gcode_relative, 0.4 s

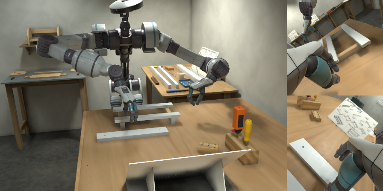R 727 -57 910, 0 1 -100, 96 29 0, 90, tips 21 2 154, 30 113 155, 6 113 155. L 613 366 911, 0 -13 -99, 0 99 -13, 8, tips 21 -44 153, 29 -73 155, 6 -72 155. Base. Camera 2153 -198 1496, -94 15 -31, 16 99 -3

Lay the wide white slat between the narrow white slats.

T1 G91 G1 X19.5 Y8.3 Z-15.4 A-0.2 B-0.1 C-13.6 S90.5
T2 G91 G1 X-2.6 Y20.9 Z-7.1 A-1.1 B0.2 C0.0 S7.6
